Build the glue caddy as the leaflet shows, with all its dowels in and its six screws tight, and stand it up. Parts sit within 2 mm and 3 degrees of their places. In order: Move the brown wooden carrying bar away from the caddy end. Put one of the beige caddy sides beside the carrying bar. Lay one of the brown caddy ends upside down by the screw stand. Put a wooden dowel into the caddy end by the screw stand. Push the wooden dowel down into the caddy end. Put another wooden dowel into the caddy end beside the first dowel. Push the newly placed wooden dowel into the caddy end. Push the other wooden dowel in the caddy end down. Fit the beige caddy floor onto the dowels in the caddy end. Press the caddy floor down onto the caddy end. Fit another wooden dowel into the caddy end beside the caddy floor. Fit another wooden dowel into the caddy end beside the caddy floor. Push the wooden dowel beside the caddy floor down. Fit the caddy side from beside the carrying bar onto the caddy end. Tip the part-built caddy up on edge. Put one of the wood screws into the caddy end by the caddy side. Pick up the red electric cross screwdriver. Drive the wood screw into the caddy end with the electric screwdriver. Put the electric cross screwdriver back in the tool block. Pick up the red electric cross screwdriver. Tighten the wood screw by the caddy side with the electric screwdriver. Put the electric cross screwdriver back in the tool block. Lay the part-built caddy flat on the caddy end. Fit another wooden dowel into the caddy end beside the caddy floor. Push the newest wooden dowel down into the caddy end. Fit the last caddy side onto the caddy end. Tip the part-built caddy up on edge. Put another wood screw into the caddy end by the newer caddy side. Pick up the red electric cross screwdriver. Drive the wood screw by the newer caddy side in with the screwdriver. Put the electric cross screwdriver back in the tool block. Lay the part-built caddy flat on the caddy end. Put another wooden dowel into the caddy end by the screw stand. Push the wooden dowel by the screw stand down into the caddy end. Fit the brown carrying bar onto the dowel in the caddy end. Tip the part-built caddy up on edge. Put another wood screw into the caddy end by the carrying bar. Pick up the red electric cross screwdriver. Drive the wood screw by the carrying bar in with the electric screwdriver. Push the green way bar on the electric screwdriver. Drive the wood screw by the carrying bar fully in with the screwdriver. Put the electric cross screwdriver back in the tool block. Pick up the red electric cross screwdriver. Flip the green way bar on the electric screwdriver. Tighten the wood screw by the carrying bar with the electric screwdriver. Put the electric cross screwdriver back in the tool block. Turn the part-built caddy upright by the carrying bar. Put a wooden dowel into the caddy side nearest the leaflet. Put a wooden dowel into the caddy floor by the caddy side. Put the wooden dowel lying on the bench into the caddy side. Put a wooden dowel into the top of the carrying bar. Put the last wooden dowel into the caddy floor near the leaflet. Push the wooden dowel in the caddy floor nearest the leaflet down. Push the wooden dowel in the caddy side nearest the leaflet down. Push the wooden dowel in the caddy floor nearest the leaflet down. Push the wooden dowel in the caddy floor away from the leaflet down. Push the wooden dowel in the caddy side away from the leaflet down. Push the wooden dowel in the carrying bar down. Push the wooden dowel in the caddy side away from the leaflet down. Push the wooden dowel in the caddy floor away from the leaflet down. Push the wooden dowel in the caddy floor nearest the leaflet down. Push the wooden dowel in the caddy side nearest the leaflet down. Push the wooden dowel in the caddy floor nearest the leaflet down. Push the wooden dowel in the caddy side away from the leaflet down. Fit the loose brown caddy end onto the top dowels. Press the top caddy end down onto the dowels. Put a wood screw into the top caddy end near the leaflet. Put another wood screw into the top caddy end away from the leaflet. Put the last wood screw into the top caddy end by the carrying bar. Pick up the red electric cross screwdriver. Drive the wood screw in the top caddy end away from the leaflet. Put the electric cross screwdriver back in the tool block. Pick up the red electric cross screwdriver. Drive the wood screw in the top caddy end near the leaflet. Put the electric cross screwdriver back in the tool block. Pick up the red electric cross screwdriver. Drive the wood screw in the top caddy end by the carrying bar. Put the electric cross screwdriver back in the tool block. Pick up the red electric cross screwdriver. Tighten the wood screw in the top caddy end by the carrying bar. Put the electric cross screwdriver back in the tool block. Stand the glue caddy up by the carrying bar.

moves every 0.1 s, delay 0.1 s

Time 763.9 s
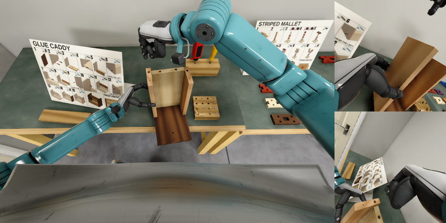C562 R483580340468594512424467556000t521544580i518547624m506544575e579571298 L482628335593532518519501402073t515496625i521409626m505408626e398596249 E500562

L500503500
L500503500
L500503500
hold
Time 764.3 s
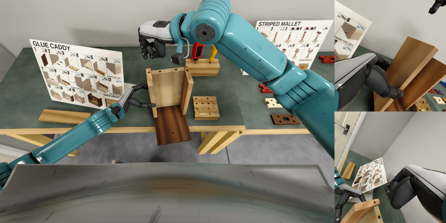C562 R483580340468594512424467556000t521544580i518547624m506544575e579571298 L482628335593532518519501402073t516496625i522409626m505408626e398596249 E500562

hold
R500504500
R500509500
R500514500
R500517500
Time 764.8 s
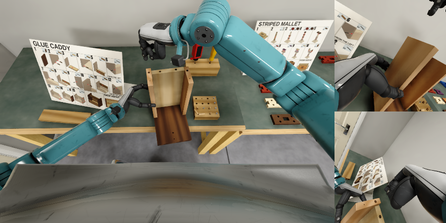C562 R483582340468594512424467556000t521544580i518547624m506544575e579572297 L482628335593532518519501402073t516496625i522409626m505408626e398596249 E500562

R500519500
R500518500
R500515499
R501513500
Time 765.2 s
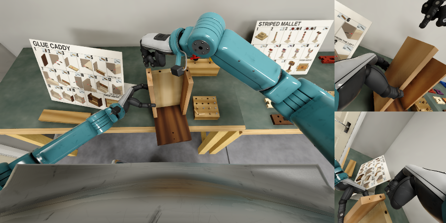C562 R483590340468594512424467556000t521544580i518547624m506544575e580576294 L482628335593532518519501402073t516496625i522409626m505408626e398596249 E500562

R500510501
R500507501
hold
R500501501
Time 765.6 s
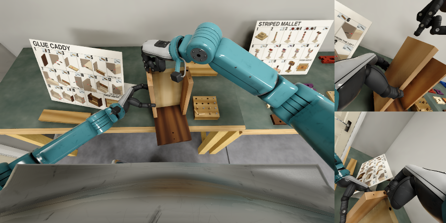C562 R483594340468594512424467556000t521544580i518547624m506544575e580577293 L482628335593532518519501402073t516496625i522409626m505408626e398596249 E500562

hold
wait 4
R499499500
hold
R500500500
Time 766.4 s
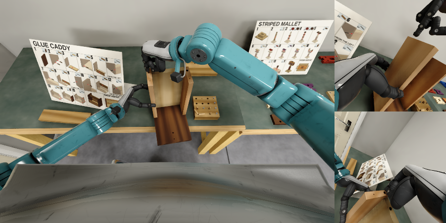C562 R483593340468594512424467556000t521544580i518547624m506544575e580577293 L482628335593532518519501402073t516496625i522409626m505408626e398596249 E500562

hold
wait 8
R502501501
R503502501
R503503501
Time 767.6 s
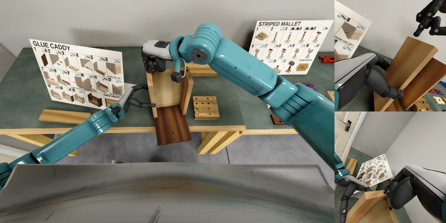C562 R483594340468594512424467556000t521544580i518547624m506544575e580578293 L482628335593532518519501402073t516496625i522409626m505408626e398596249 E500562

R502504501
R501505501
R501506500
R501505500
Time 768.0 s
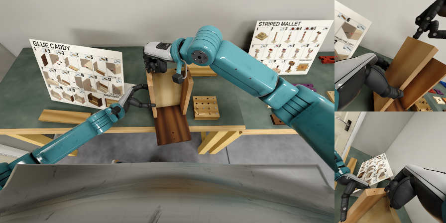C562 R484595341468594512424467556000t521544580i518547624m506544575e581578292 L482628335593532518519501402073t516496625i522409626m505408626e398596249 E500562

R502506500i499500500 L500502500
R502507500 L500502500
R502509501 L500502500
R502510501 L500502500
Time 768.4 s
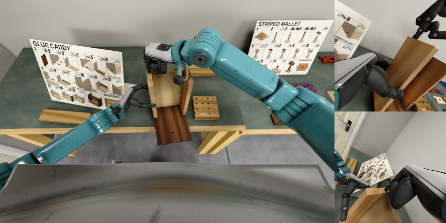C562 R484596341467594512424466556000t521544580i517549625m506544575e581579292 L482629335593532518519501402073t516496625i522409626m505408626e398596249 E500562

R502511501
L500501499
hold
hold
hold
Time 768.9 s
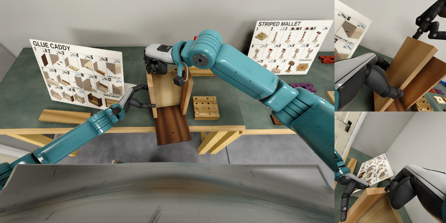C562 R484597341466593513424465555000t521544580i517549625m506544575e582579292 L482629335593532518519501402072t516496625i521408626m505408626e398596249 E500562

Ri500498499
hold
R501510501 L500501500
R501512501i500497499 L500502500
R501513501i501496499 L500503500
R501514500i500497499
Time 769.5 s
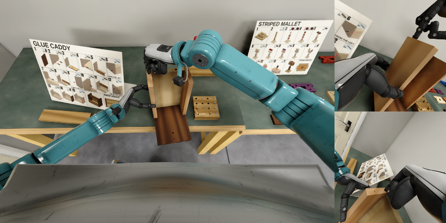C562 R484597341466593513424465555000t521544580i517548625m506544575e581579291 L482630335593532518519501402072t516496625i522409626m505408626e399597249 E500562

R501514500i500498499 L500503500
R501515500 L500503500
R501515500 L500503500
R502516499i500499500 L500504500
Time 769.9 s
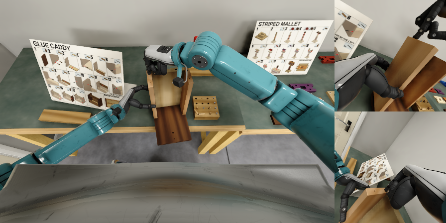C562 R484598341466593513425465555000t521544580i517546624m506544575e581580291 L482630335593532518519501402072t516496625i522409626m505408626e399597249 E500562

R502518499
R502518500i500499500
R501518500i499500500 L500502501
R501518500i500499500
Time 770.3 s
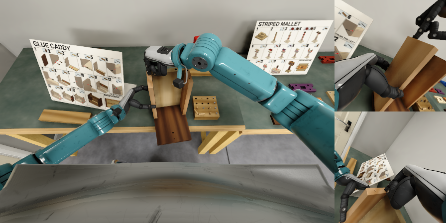C562 R484598341465593513425464555000t521544580i517548624m506544575e581580291 L482631335593532518519501402072t516496625i522408626m505408626e399597248 E500562

L500502500
Lt501450489m499519498
hold
R501518500
R501519500 L500503500
R502520500
R502521500i500498499
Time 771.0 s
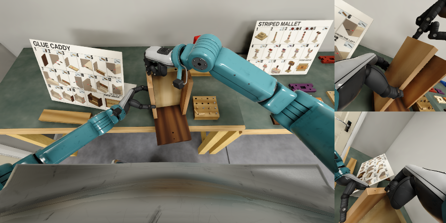C562 R484599341465593514425464555000t521544580i517549625m506544575e582580291 L482631335593532518519501402072t516496625i521408626m504408626e399597249 E500562

L500503500
Ri500497499
Ri500499500
Ri500498499
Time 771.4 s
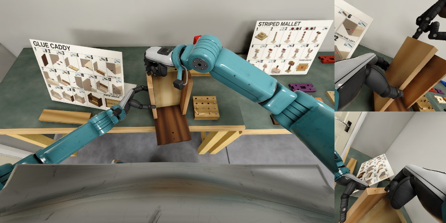C562 R484599341465593514425463555000t521544580i517549625m506544575e582581291 L482631335593532518519501402072t516496625i521408626m504408626e399597249 E500562

R501520500i500496499
Ri500497499
hold
hold
R501521500i500496499
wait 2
R502521500i500498500
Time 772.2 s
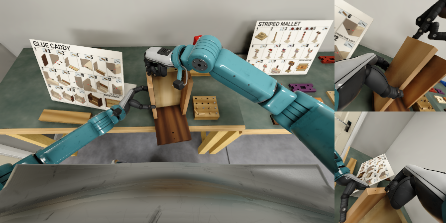C562 R484599341465593514425463555000t521544580i517548624m506544575e582581290 L482631335593532518519501402072t516496625i521408626m504408626e399597249 E500562

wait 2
Ri501496499
hold
Ri501495498
hold
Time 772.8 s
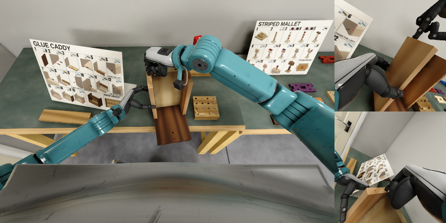C562 R484599341465593514425463555000t521544580i517549625m506544575e582581290 L482632335593532518519501402072t516496625i521408626m504408626e399597249 E500562

R501519500
R501515500i501495498 L500501501
R500510500
R500506500
R499501500i500495498
